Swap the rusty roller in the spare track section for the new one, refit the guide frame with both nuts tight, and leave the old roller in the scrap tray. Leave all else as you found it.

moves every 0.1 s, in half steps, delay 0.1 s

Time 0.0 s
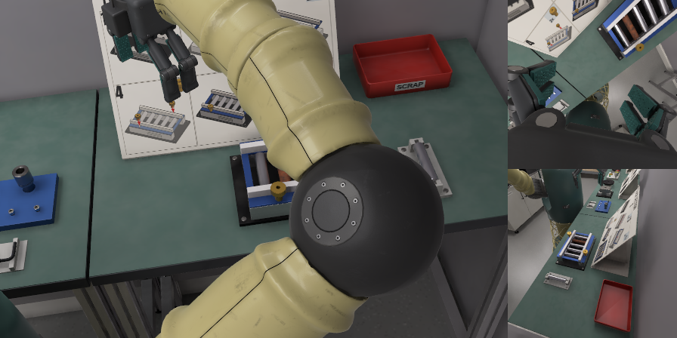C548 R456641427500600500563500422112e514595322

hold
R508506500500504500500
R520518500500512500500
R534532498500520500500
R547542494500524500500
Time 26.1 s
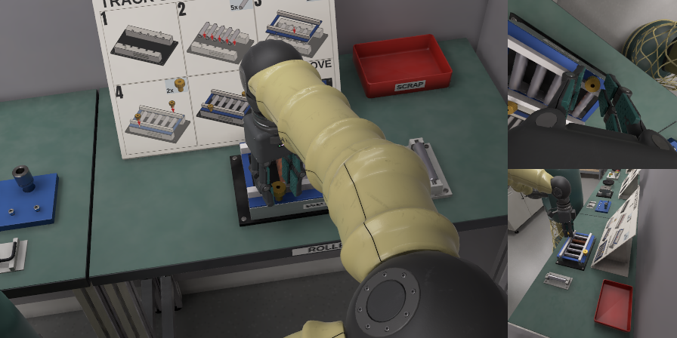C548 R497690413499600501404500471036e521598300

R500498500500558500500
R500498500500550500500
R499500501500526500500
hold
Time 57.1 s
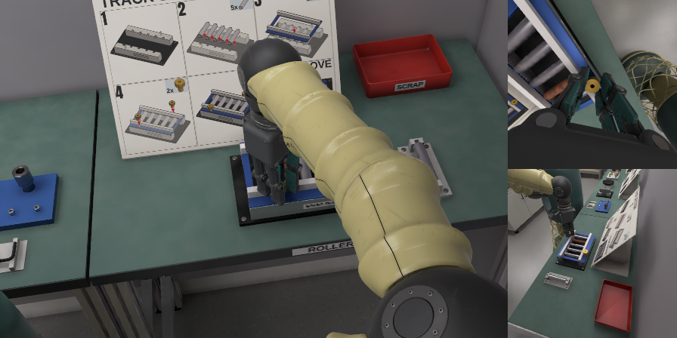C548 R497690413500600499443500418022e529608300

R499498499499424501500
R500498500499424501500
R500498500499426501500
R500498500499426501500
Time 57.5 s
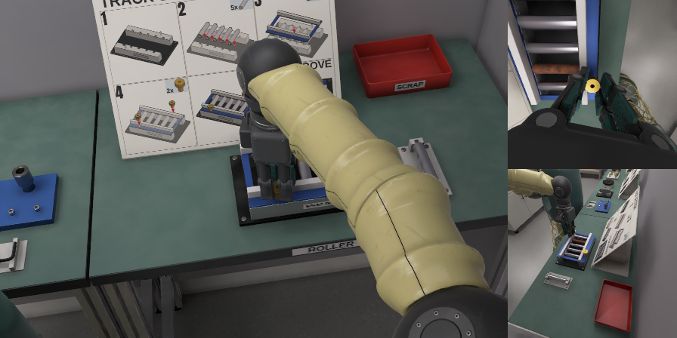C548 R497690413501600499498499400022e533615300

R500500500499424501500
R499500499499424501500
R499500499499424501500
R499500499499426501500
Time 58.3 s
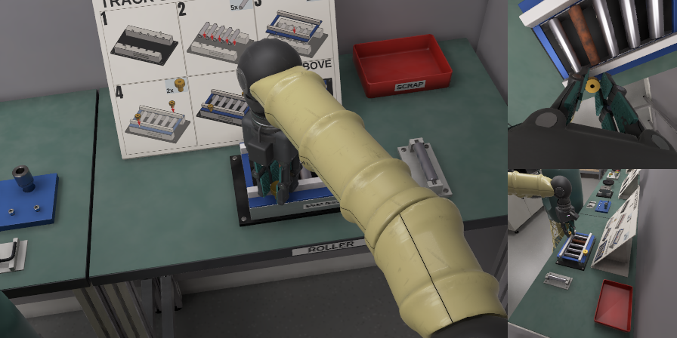C548 R497690413501600500591499458022e539627301

R500498500500432500500
R499498499500460500500
R500498500500488500500
hold
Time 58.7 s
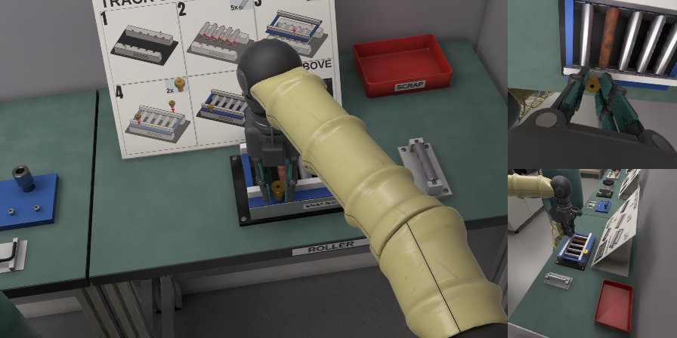C548 R497690413501600500600499496022e540630301

hold
R500500500
hold
R499498501
hold
R500500500
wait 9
R499500501
hold
hold
hold
R500500500
hold
hold
R500500500500500500514
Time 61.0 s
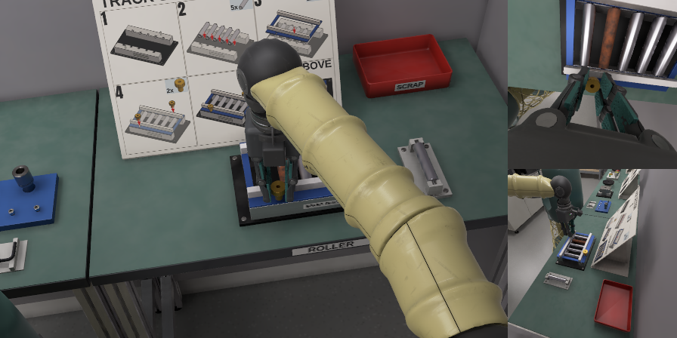C548 R497690413501600500600499496022e540630301

R500500500500500500513
hold
hold
hold
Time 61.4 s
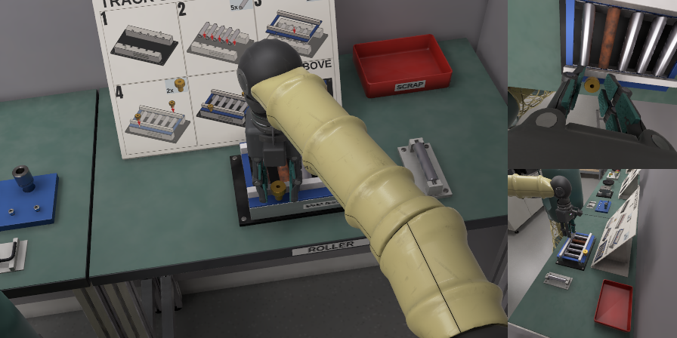C548 R497690413501600500600499496035e540630301

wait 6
R499500501500508500500
R499500501500530500500
R499498501500552500500
R500498500500560500500
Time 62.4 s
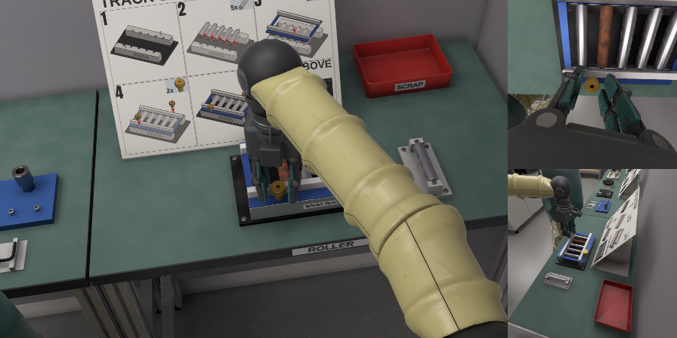C548 R497690414500600500597500475035e539628301

R499500499500560500500
R499500499500560500500
R499498501500560500500
R500498500499560499500
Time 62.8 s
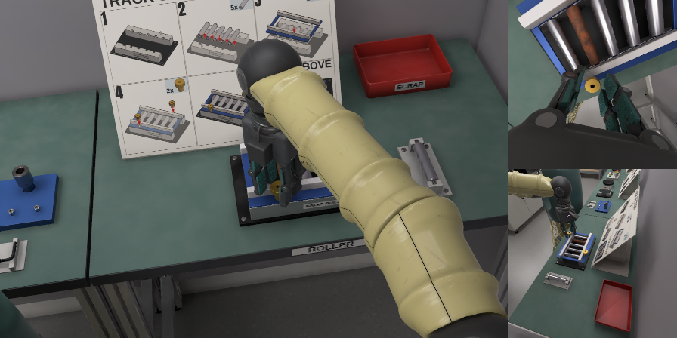C548 R496690413500600500575499434035e537623301

R500500500499560499500
R500500500500560500500
R500498500500560500500
R500500500500560500500
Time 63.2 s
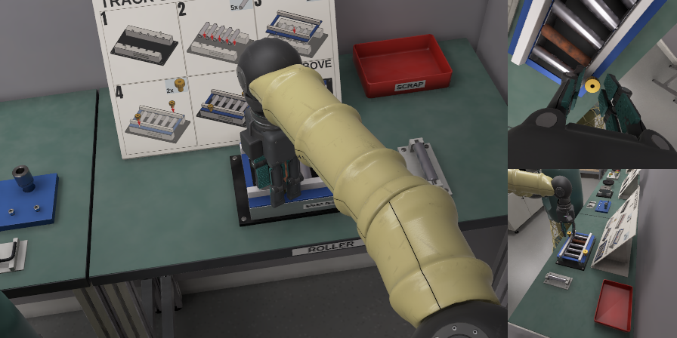C548 R497690413500600499537499407035e534618301

R499498501501558499500
R499500501501558499500
R500498500500560500500
R500500500500560500500
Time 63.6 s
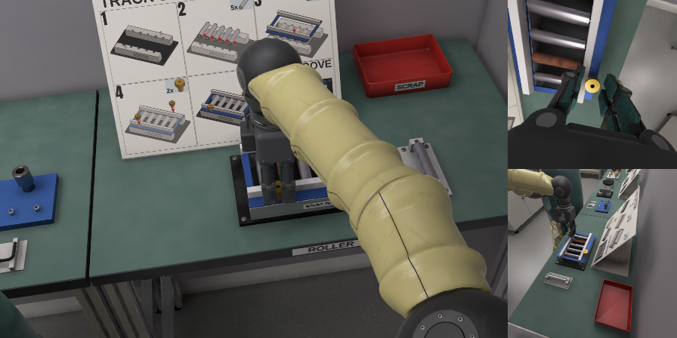C548 R497690413500600499492499400035e531612301

R500500500500560500500
R499498499500560500500
R499498501500560500500
R499500501500560500500
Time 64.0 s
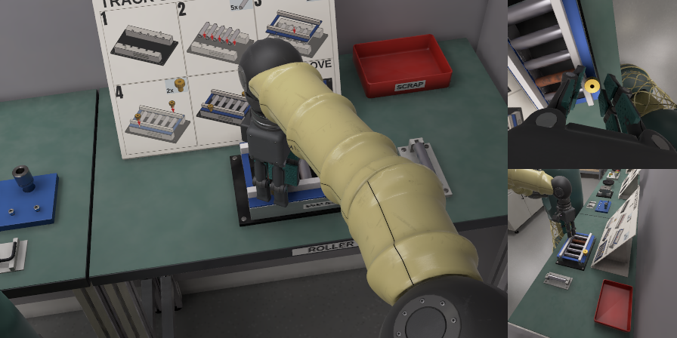C548 R497690413500600499448499415035e528607301

R499500501500560500500
R500498500500560500500
R500498500500560500500
R500498500499558499500
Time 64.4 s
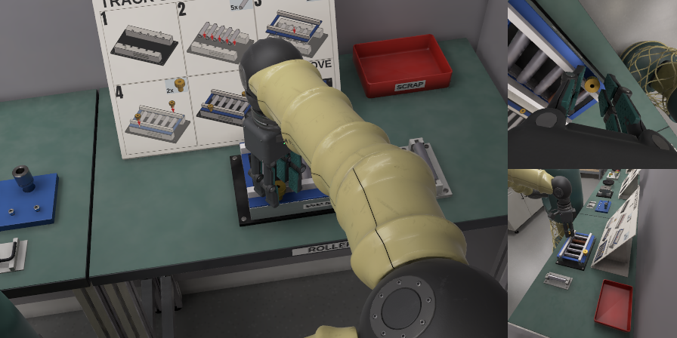C548 R497690413499600499415499447035e524601301

R500500500499558499500
R499500501501560499500
R499500499501560499500
R499498499500552500500
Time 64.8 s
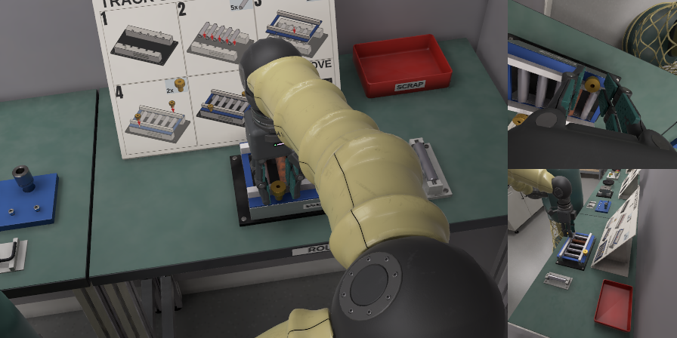C548 R497690413499600499400499491035e519595302

R500498500500530500500
hold
hold
hold
R499500501
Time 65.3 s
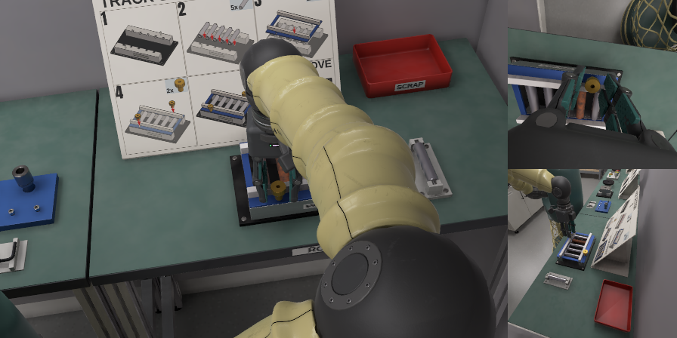C548 R497690413499600499400499504035e517593302

hold
hold
R499500501500500500465
hold
hold
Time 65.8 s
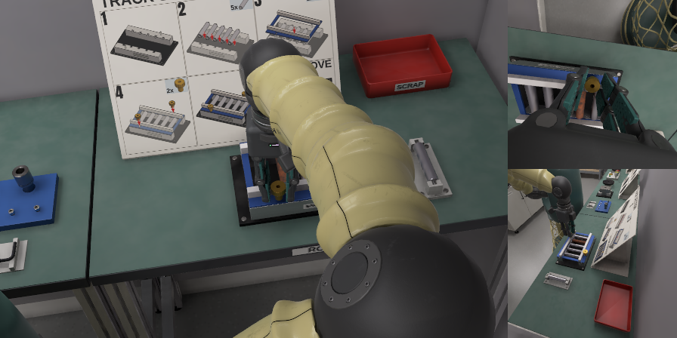C548 R497690413499600499400499504023e517593302

hold
hold
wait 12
R500500500500490500500
R500500500500460500500
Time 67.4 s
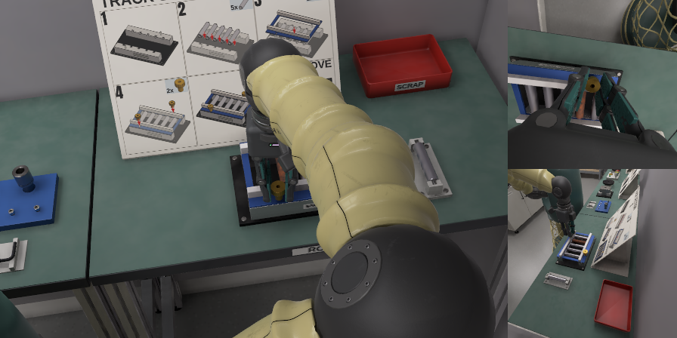C548 R497690413499600499400499501022e518594302

R500498500500434500500
R500498500500424500500
R500498500500422500500
R500498500500422500500
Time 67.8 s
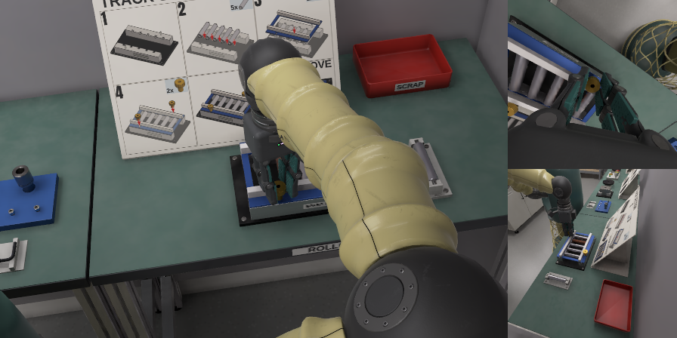C548 R497690413500600499414499448022e524601301

R500498500500422500500
R500498500499422501500
R500498500499424501500
R499498499500424500500
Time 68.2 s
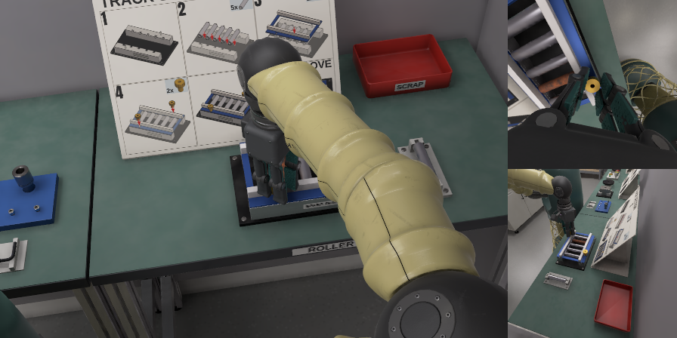C548 R497690413500600499458499409022e529609301

R499498499500422500500
R500498500499422501500
R500498500499422501500
R500498500499424501500
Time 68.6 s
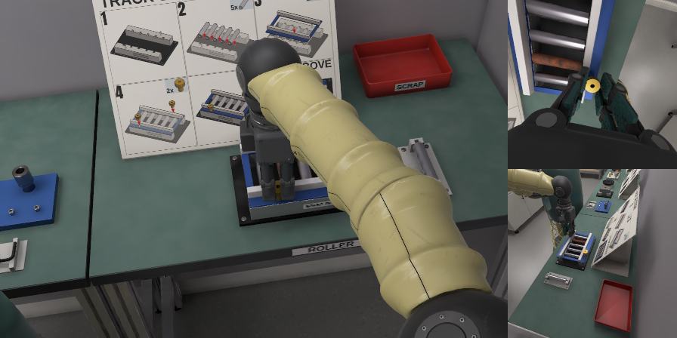C548 R496690413501600499517499401022e533616301

R499500499499424501500
R499500499500422500500
R499500499500422500500
R499500499499422501500
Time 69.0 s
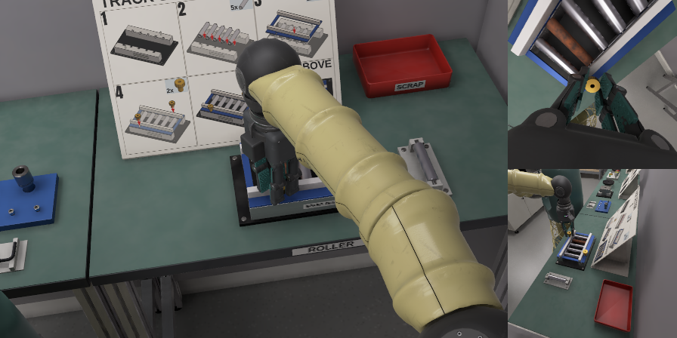C548 R496690413501600500569499428022e537622301

R500498500499422501500
R500498500500422500500
R500498500500424500500
R500498500500434500500
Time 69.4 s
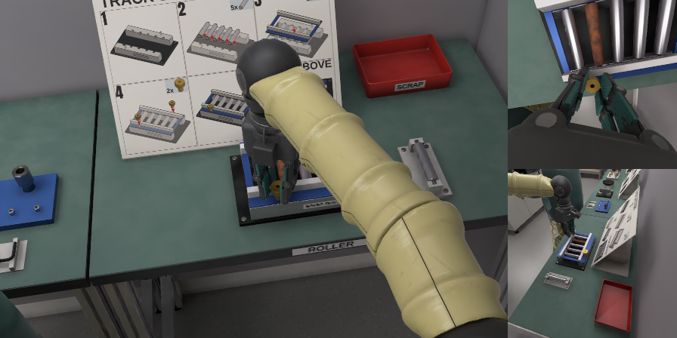C548 R497690413501600500598499480022e539628301

R499498501500462500500
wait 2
R499500501
hold
R499498501
R500500500
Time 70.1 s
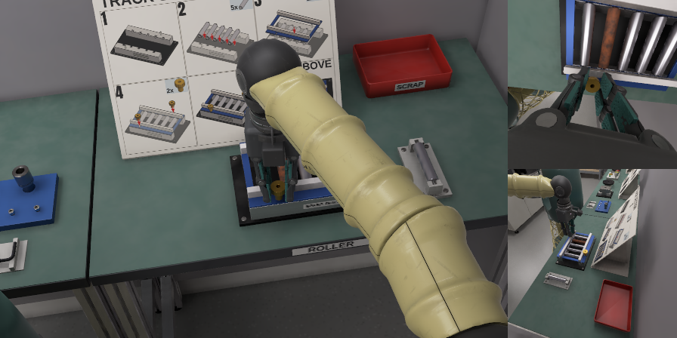C548 R497690413501600500600499496022e540629301

hold
R499500501
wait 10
R499500499
hold
hold
hold
R500500500500500500515
R500500500500500500513
hold
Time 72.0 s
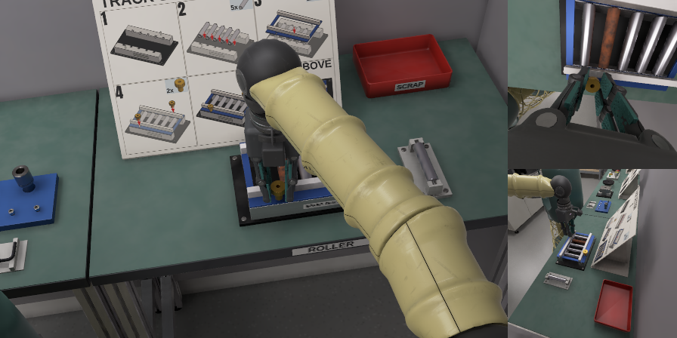C548 R497690413501600500600499496036e540629301

hold
hold
hold
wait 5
R499498501500506500500
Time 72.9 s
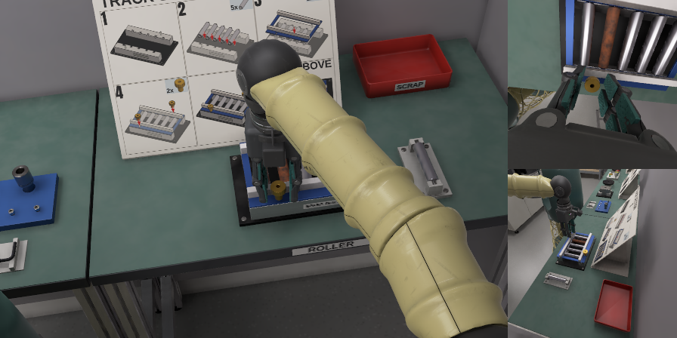C548 R497690413501600500600499496035e540629301

R499498501500528500500
R499500501500550500500
R499500501500558500500
R500498500500560500500
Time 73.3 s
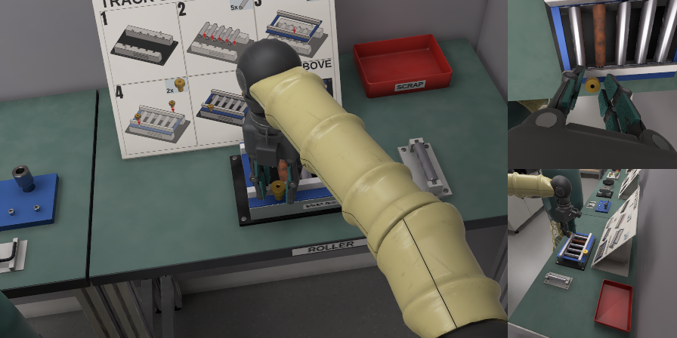C548 R497690413501600500594499465035e538626301

R499498499500560500500
R499500499500560500500
R500500500499560499500
R500500500499560499500
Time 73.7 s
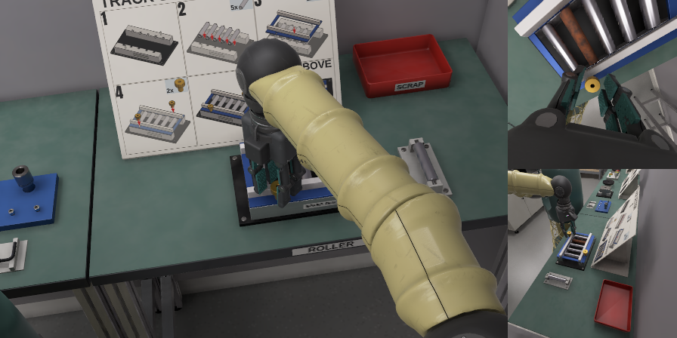C548 R497690413501600499568499426035e536621301

R500498500500560500500
R500498500500560500500
R501500501500560500500
R500500503501560499500
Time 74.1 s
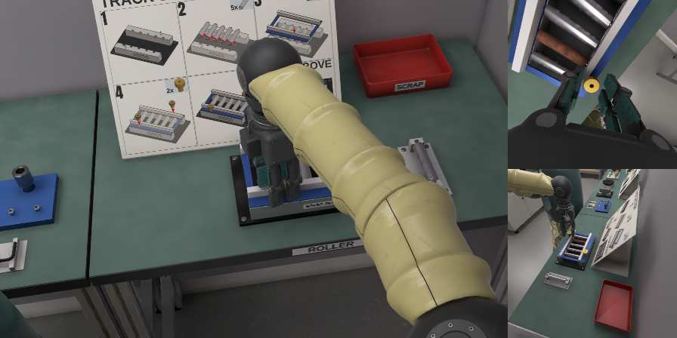C548 R497690413501600498527498404035e534616301

R499500501500560500500
R499498499500560500500
R500498500500560500500
R500498500500560500500
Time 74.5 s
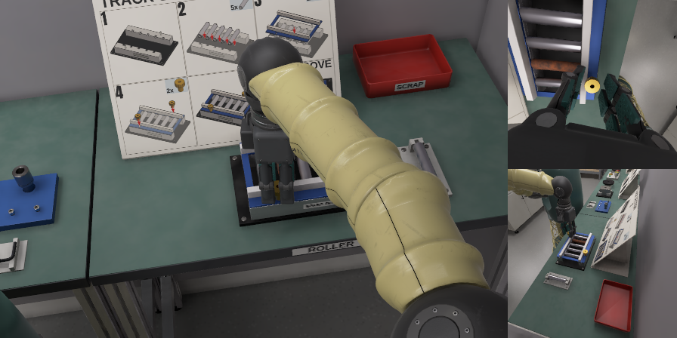C548 R497690413500600498481498402035e530611301

R499500501500560500500
R499500501500558500500
R500498500499558499500
R500500500499560499500
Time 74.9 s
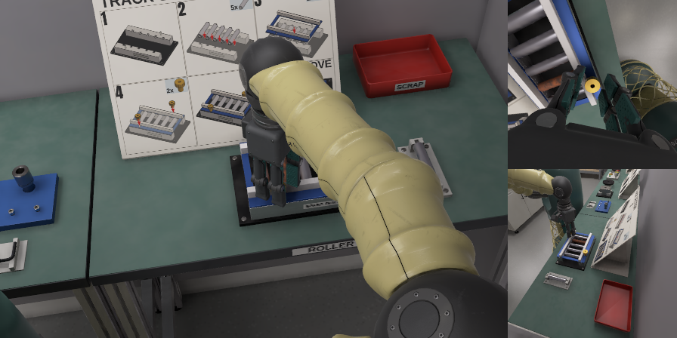C548 R497690413500600498439498421035e527605301

R499498501501560499500
R499500499501560499500
R499498499500560500500
R500500500500560500500
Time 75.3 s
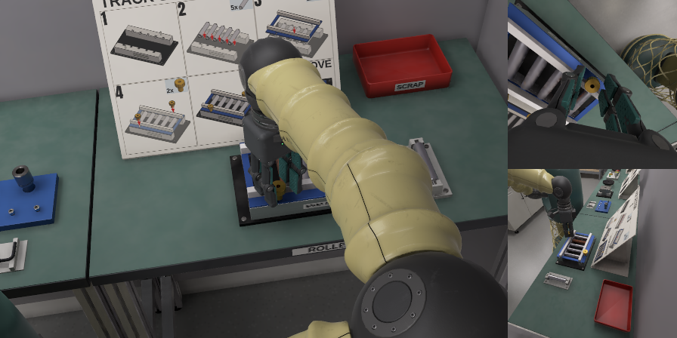C548 R496690413499600498410499457035e523600301

R499500501500560500500
R497498500500560500500
R500498500500554500500
R500500500500530500500
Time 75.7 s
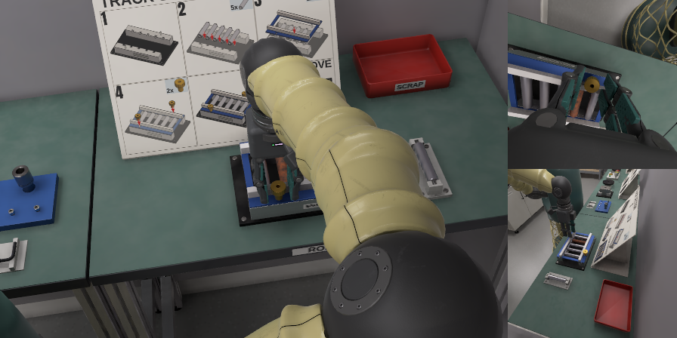C548 R496690413498600499400498500035e518594302

hold
hold
R500498500500500500500
hold
hold
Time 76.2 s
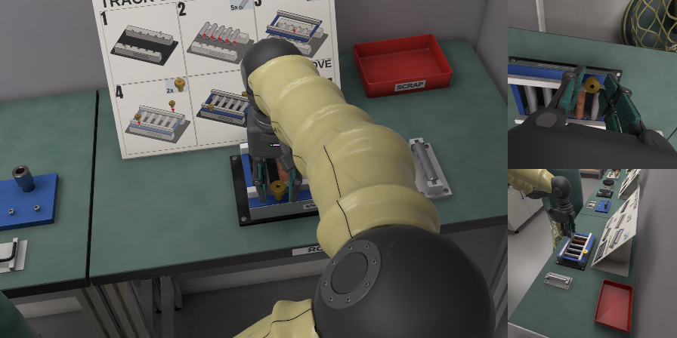C548 R497690413498600499400498504035e517593302

hold
R499500501500500500465
hold
R500500500
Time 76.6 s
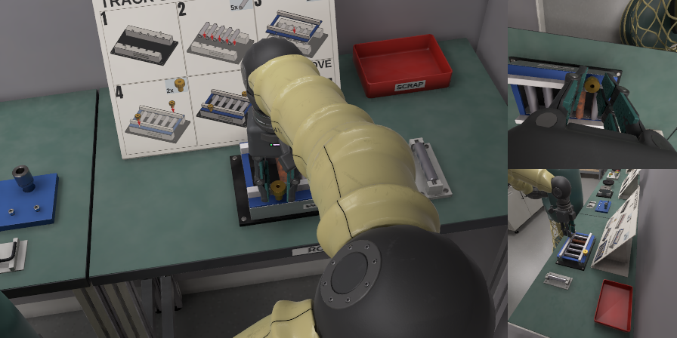C548 R497690413499600499400499504023e517593302

hold
hold
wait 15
R500500500500492500500
R500500500500464500500
